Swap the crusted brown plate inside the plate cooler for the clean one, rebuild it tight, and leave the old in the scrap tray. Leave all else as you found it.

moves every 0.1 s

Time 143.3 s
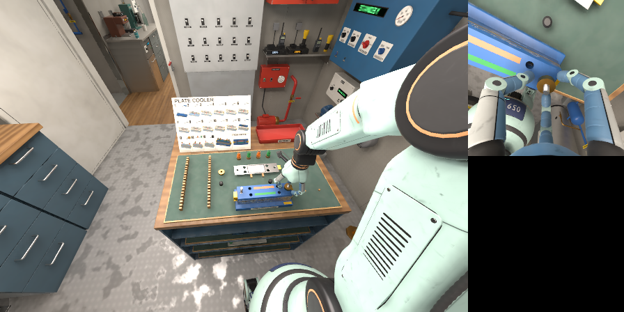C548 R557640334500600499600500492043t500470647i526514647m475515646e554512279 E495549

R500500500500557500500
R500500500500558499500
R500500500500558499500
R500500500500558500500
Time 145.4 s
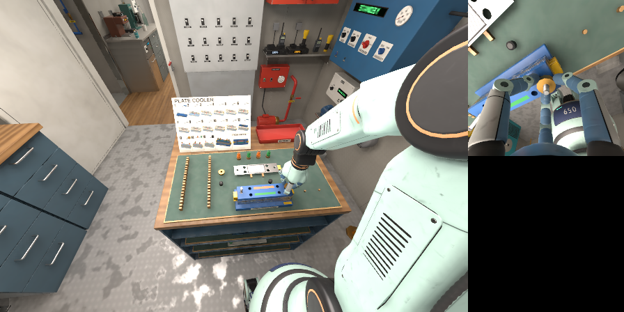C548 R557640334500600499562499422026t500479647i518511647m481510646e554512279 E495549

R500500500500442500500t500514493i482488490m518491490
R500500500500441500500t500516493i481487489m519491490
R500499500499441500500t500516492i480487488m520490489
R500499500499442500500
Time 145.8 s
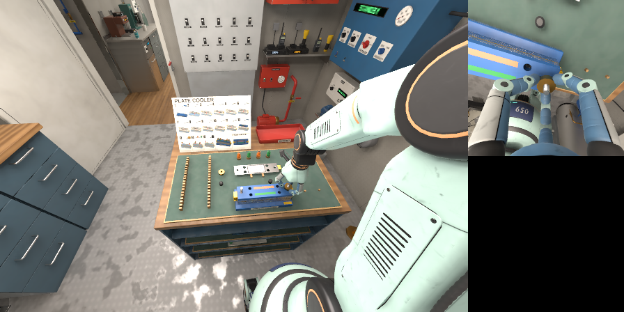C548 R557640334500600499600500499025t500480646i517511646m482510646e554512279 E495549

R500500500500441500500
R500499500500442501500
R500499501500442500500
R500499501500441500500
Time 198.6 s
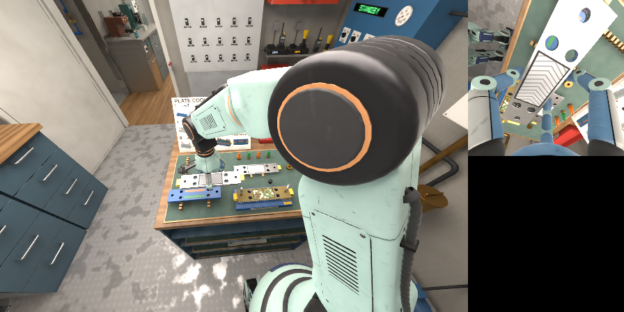C548 R476627337500600499490501600067t500454646i532522647m467522646e525518282 E495549

R459501501
R462504501
R469510501
R477515501
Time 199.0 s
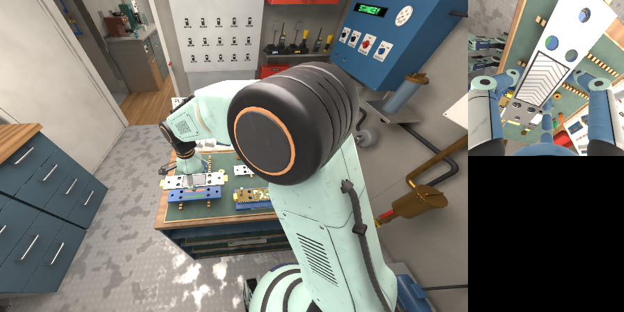C548 R462629337500600499490501600067t500454646i532522647m467522646e516524286 E495549

R486519500
R492522500
R496526500
R499530500
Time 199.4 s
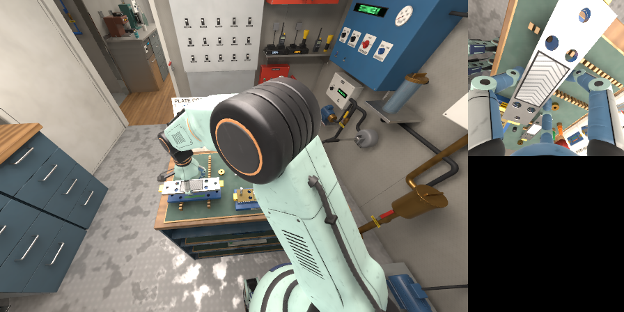C548 R458641338500600499490501600067t500454646i532522647m467522646e510529289 E495549

R500528499
R500523499
R500512500
R501503500
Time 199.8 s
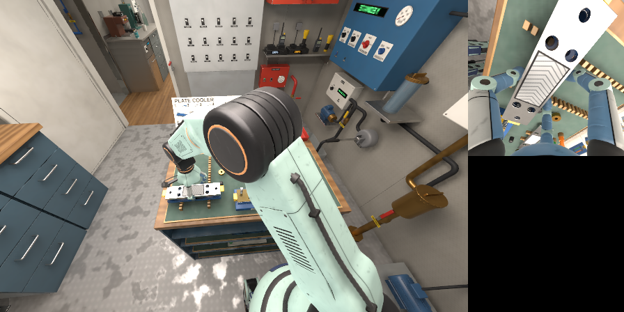C548 R458650338500600499490501600066t500454646i532522647m467522646e507533292 E495549

hold
hold
R500499500
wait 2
R500501500
R500503500
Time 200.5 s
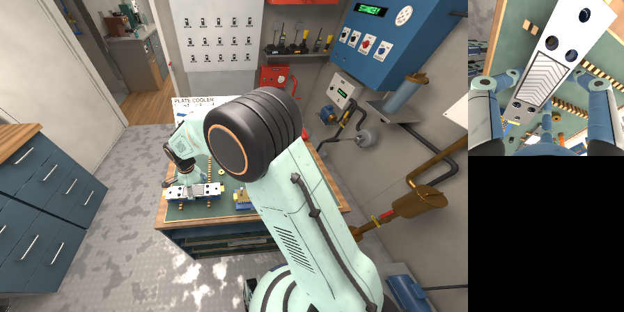C548 R458650338500600499490501600066t500454646i532522647m467522646e507533292 E495549

R500504500
R500504499
R500504499
R500504500
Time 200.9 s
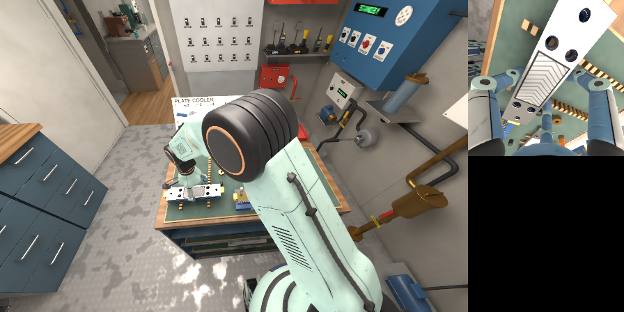C548 R458652337500600499490501600066t500454646i532522647m467522646e506534293 E495549

hold
hold
hold
R500500500t500502500i501499500m499499500
Rt500501500i500500501m500500501
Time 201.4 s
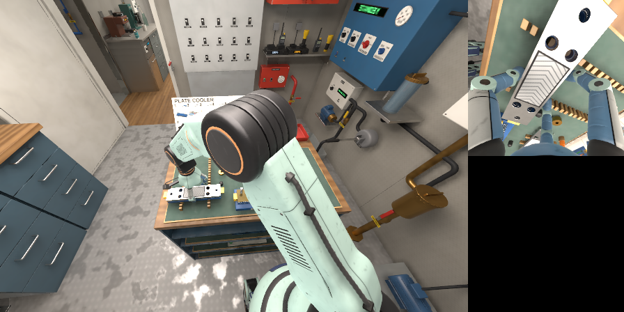C548 R458653338500600499490501600067t500453646i532522647m467522646e506535293 E495549

Rt500498500i502501500m498501500
Rt500497500i504501500m497501500
Rt500491500i514506499m488505499
Rt500490500i516506499m485506500
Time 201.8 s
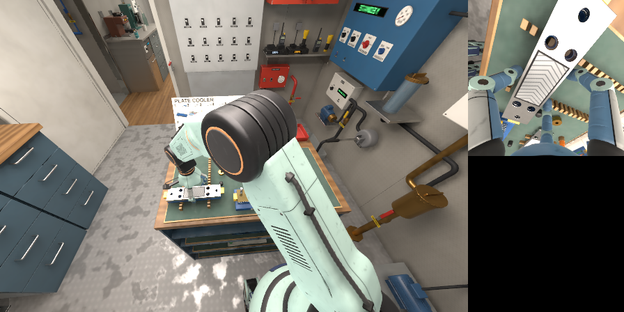C548 R458653338500600499490501600078t500448647i537525647m463524647e506535293 E495549

Rt500496500i510503499m490503500
Rt500502500i503500500
Rm500499500
hold
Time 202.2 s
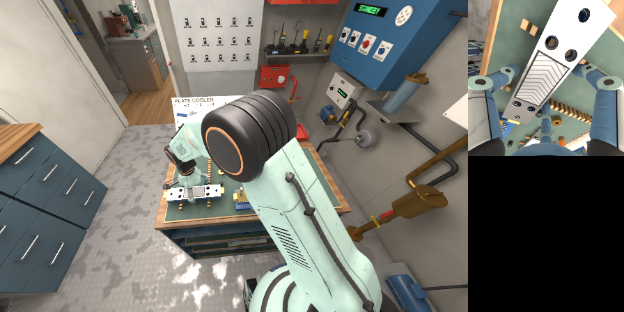C548 R458653338500600499490501600093t500445647i547528647m453527647e506535293 E495549

Ri500499500
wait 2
R500490500
R500479500
R500468500
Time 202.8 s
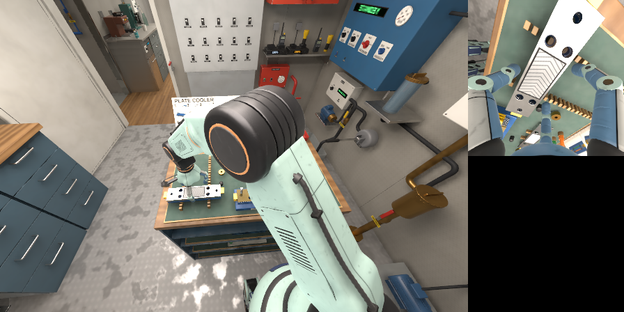C548 R458647338500600499490501600092t500446647i547527647m453527647e508533292 E495549

R501463500
R506463500
R513468500
R526477500
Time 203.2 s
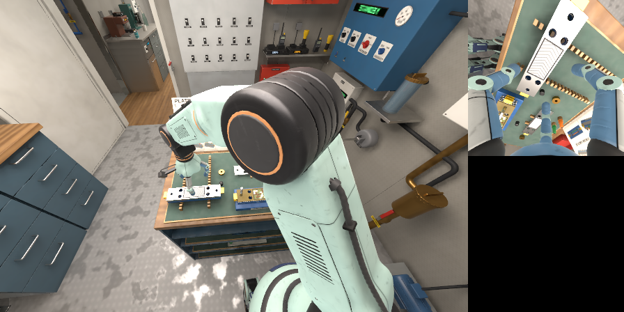C548 R462632338499600499490500600092t500446647i547527647m453527647e514526287 E495549

R539487499
R548494499
R552498499
R553500498
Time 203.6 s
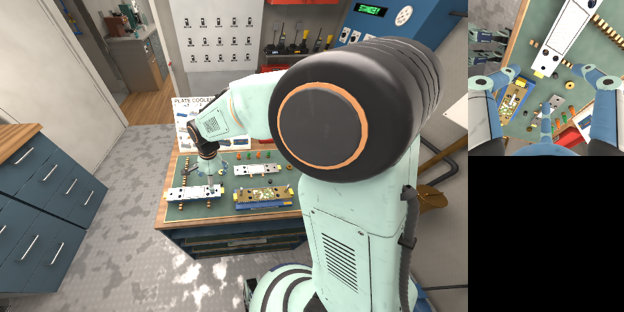C548 R483630337499600499490501600092t500446647i547527647m453527647e525518283 E495549

R552500498
R552500499
R553500499
R553500499
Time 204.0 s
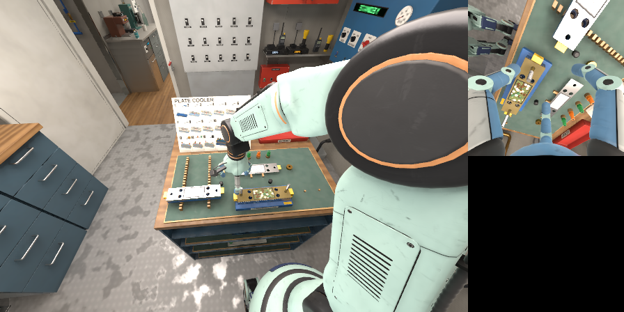C548 R506630336499600499490501600092t500446647i547527647m453527647e537513278 E495549

R553500498
R553500499
R552500499
R541502499
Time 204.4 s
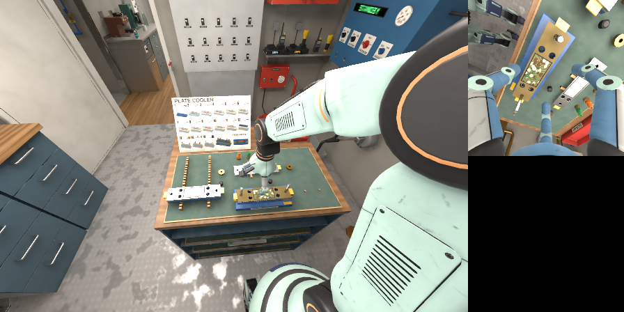C548 R526630335499600499490501600092t500446647i547527647m453527647e545510274 E495549

R527504499
R513503500500501498500
hold
hold
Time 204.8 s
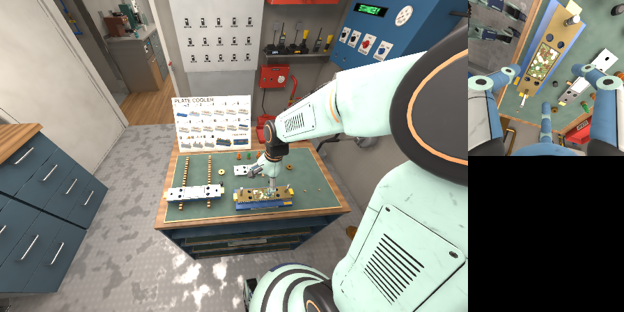C548 R533631335500600499491501600092t500446647i547527647m453527647e547510273 E495549

hold
hold
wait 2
R500513500
R500525501
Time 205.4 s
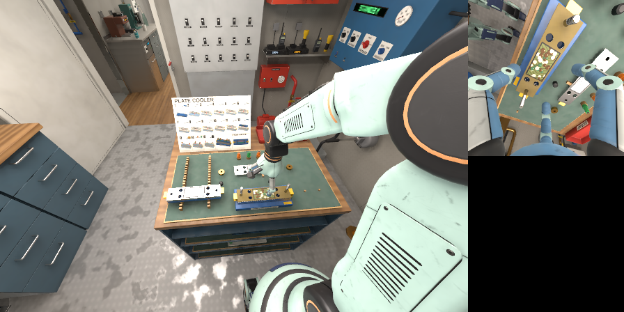C548 R533631335500600499491501600092t500446647i547527647m453527647e547511275 E495549

R499530502
R499529501
R500525500
R500520500
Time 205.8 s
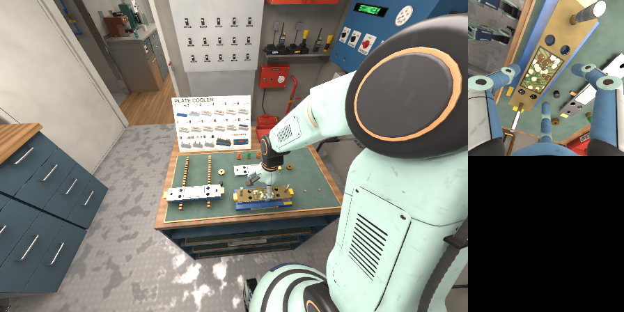C548 R533645336500600499491501600092t500446647i547527647m453527647e545515284 E495549

R500516499
R500513499
R500508500
hold
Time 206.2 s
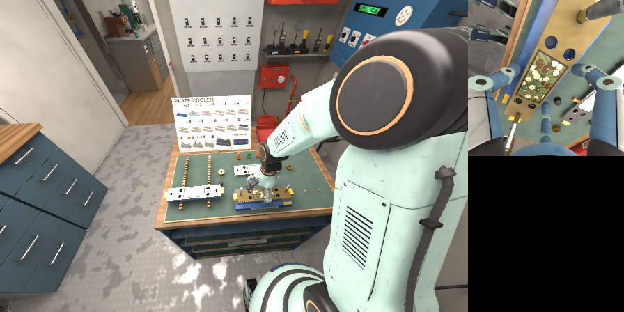C548 R533651335500600499491501600092t500446647i547527647m453527647e544517289 E495549

hold
hold
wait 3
Rt500509500i490494500m510494500
hold
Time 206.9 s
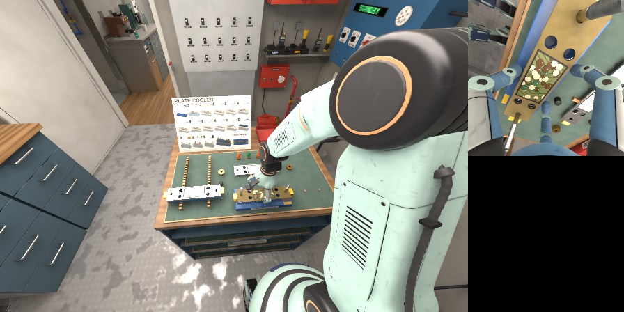C548 R533651336500600499491501600082t500450647i542524647m458524647e544517289 E495549

Ri491495500m509495500
Rt500506500i494496500m505497500
Rt500509499i492495499m506496499
Rt500512499i491493499m507494499
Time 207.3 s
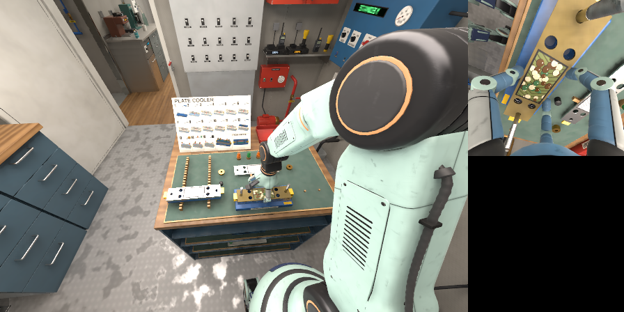C548 R533651336500600499491501600072t500452647i535522647m464522647e544517289 E495549

Rt500514497i492492498m507493498
Rt500516497i494491498m506492498
Rt500517497i497490498m504491499
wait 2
R500499500
R500497500
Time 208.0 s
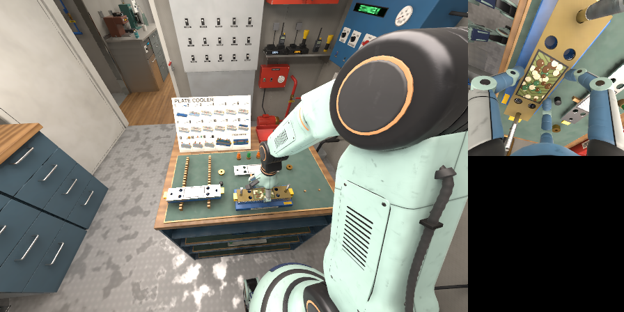C548 R533651336500600499491501600069t500453647i534522646m466522647e544517288 E495549

R500496500
R500496500
R500496500
R500497500
